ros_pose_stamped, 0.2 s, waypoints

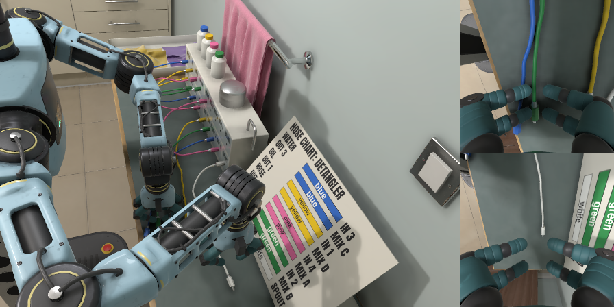R 417 -384 910, 0 0 -100, 100 0 0, 24, tips 19 -20 109, 19 20 109, -19 20 109, -19 -20 109. L 313 -163 792, 0 2 -100, 98 -18 0, 13, tips 19 14 109, 19 -15 109, -19 -15 109, -19 15 109. Base. Camera 224 -723 1590, 31 65 -69, 93 -34 10
right_pose: {position: {x: 0.4165, y: -0.3837, z: 0.9104}, orientation: {x: 0.707, y: 0.707, z: 0.000, w: 0.001}}
right_gripper: {position: 0.0240}
right_thumb: {thumb_x: 0.0186, thumb_y: -0.0200, thumb_z: 0.1090}
right_index: {index_x: 0.0186, index_y: 0.0203, index_z: 0.1093}
right_middle: {middle_x: -0.0186, middle_y: 0.0203, middle_z: 0.1089}
right_ring: {ring_x: -0.0186, ring_y: -0.0203, ring_z: 0.1093}
left_pose: {position: {x: 0.3128, y: -0.1629, z: 0.7916}, orientation: {x: -0.767, y: -0.641, z: -0.009, w: 0.008}}
left_gripper: {position: 0.0130}
left_thumb: {thumb_x: 0.0186, thumb_y: 0.0143, thumb_z: 0.1091}
left_index: {index_x: 0.0186, index_y: -0.0150, index_z: 0.1087}
left_middle: {middle_x: -0.0186, middle_y: -0.0145, middle_z: 0.1092}
left_ring: {ring_x: -0.0186, ring_y: 0.0148, ring_z: 0.1090}
base: {forward: 0.0000, left: 0.0000, turn_left: 0.000}

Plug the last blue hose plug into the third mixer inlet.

right_pose: {position: {x: 0.4166, y: -0.3834, z: 0.9105}, orientation: {x: 0.711, y: 0.703, z: -0.001, w: -0.002}}
right_gripper: {position: 0.0249}
right_thumb: {thumb_x: 0.0186, thumb_y: -0.0204, thumb_z: 0.1090}
right_index: {index_x: 0.0186, index_y: 0.0208, index_z: 0.1088}
right_middle: {middle_x: -0.0186, middle_y: 0.0206, middle_z: 0.1088}
right_ring: {ring_x: -0.0186, ring_y: -0.0209, ring_z: 0.1086}
left_pose: {position: {x: 0.3156, y: -0.1632, z: 0.7881}, orientation: {x: -0.763, y: -0.647, z: -0.010, w: 0.008}}
left_gripper: {position: 0.0123}
left_thumb: {thumb_x: 0.0186, thumb_y: 0.0144, thumb_z: 0.1082}
left_index: {index_x: 0.0186, index_y: -0.0145, index_z: 0.1079}
left_middle: {middle_x: -0.0186, middle_y: -0.0140, middle_z: 0.1080}
left_ring: {ring_x: -0.0186, ring_y: 0.0149, ring_z: 0.1092}
base: {forward: 0.0001, left: 0.0000, turn_left: -0.001}
